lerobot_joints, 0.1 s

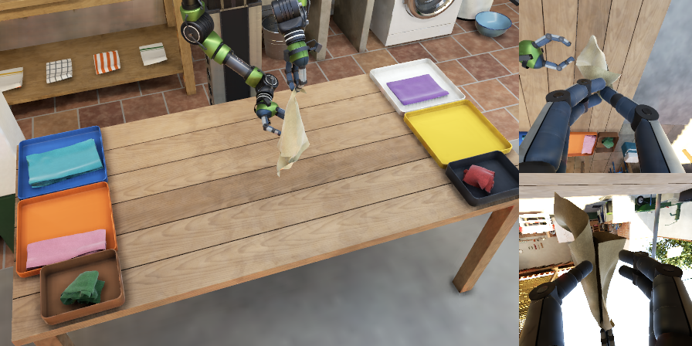R joints -48 0 63 -93 -74 23, 531 9 184, 96 25 -10, -25 97 0, 34, tips 0 -26 145, 12 25 147, -12 25 146. L joints -26 29 103 -23 -88 -157, 628 9 448, 14 1 -99, 99 9 14, 0, tips 0 1 145, 12 -9 147, -12 -11 146. Torso joints 830. Base. Camera 1743 -484 1393, -64 21 -74, 32 95 0
{"right_j1.pos": -48.5, "right_j2.pos": 0.1, "right_j3.pos": 62.8, "right_j4.pos": -93.2, "right_j5.pos": -73.9, "right_j6.pos": 23.4, "right_grip.pos": 27, "right_thumb_x.pos": 0.0, "right_thumb_y.pos": -26.0, "right_thumb_z.pos": 145.5, "right_index_x.pos": 11.5, "right_index_y.pos": 25.1, "right_index_z.pos": 146.7, "right_middle_x.pos": -11.5, "right_middle_y.pos": 25.1, "right_middle_z.pos": 146.4, "left_j1.pos": -26.4, "left_j2.pos": 28.8, "left_j3.pos": 102.7, "left_j4.pos": -22.9, "left_j5.pos": -87.9, "left_j6.pos": -156.5, "left_grip.pos": 0, "left_thumb_x.pos": 0.0, "left_thumb_y.pos": 1.5, "left_thumb_z.pos": 144.8, "left_index_x.pos": 11.5, "left_index_y.pos": -8.5, "left_index_z.pos": 146.6, "left_middle_x.pos": -11.5, "left_middle_y.pos": -11.3, "left_middle_z.pos": 145.8, "t1.pos": 830.0, "forward.pos": 0.0, "left.pos": 0.0, "turn_left.pos": 0.0}

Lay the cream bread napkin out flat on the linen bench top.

{"right_j1.pos": -47.6, "right_j2.pos": 1.0, "right_j3.pos": 61.5, "right_j4.pos": -93.7, "right_j5.pos": -73.2, "right_j6.pos": 23.7, "right_grip.pos": 27, "right_thumb_x.pos": 0.0, "right_thumb_y.pos": -26.3, "right_thumb_z.pos": 145.5, "right_index_x.pos": 11.5, "right_index_y.pos": 25.4, "right_index_z.pos": 146.8, "right_middle_x.pos": -11.5, "right_middle_y.pos": 24.3, "right_middle_z.pos": 146.0, "left_j1.pos": -26.4, "left_j2.pos": 28.7, "left_j3.pos": 102.8, "left_j4.pos": -22.9, "left_j5.pos": -87.8, "left_j6.pos": -156.5, "left_grip.pos": 0, "left_thumb_x.pos": 0.0, "left_thumb_y.pos": -4.9, "left_thumb_z.pos": 142.1, "left_index_x.pos": 11.5, "left_index_y.pos": -2.4, "left_index_z.pos": 144.2, "left_middle_x.pos": -11.5, "left_middle_y.pos": -7.9, "left_middle_z.pos": 144.6, "t1.pos": 830.0, "forward.pos": -0.2, "left.pos": 0.2, "turn_left.pos": 0.0}
